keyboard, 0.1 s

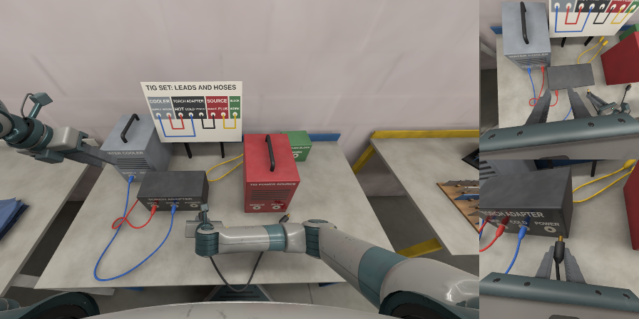R -165 760 297, -28 78 56, 96 28 9, 25. L -416 429 349, 16 92 35, 98 -18 3, 42. Base. Head 0 50. Camera 1649, 0 77 64, 100 0 0

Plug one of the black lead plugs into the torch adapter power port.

R> a8 f2 e1 x25
